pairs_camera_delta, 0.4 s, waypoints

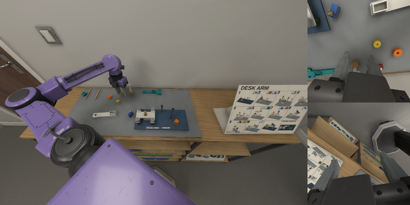R 468 177 259, 0 62 78, -64 60 -48, 94. L -206 -66 674, 1 62 78, -94 -26 22, 41. Base. Head 34 52. Camera 614, 0 -62 -78

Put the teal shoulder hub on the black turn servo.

R: position x=+0 y=+0 z=+0 rotation rx=-0.1 ry=-0.7 rz=-0.6 | L: position x=-108 y=-15 z=+29 rotation rx=-0.2 ry=-20.3 rz=-25.1 | base forward=+1 left=+0 turn_left=+0.0
